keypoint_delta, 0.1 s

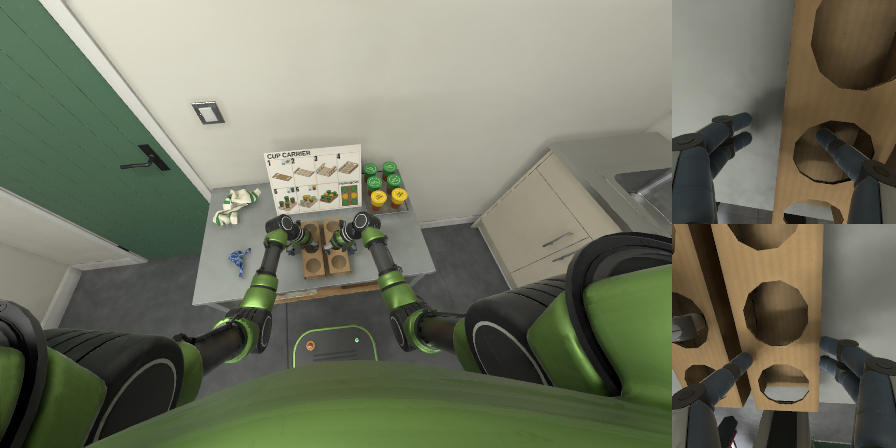R 11 884 375, -12 99 -2, 98 12 15, 71, tips 0 -43 144, 12 45 145, -12 45 145. L -148 915 396, -8 100 -1, 99 8 15, 69, tips 0 44 144, 12 -43 145, -12 -42 145. Base. Head -6 60. Camera 1717, 0 87 50, 100 0 0

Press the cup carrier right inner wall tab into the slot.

R499503500521505501491497498t500525495i500474497m500477497 L501510499487502497497496498t500499501i500500500m500500500 B500500500 E499500
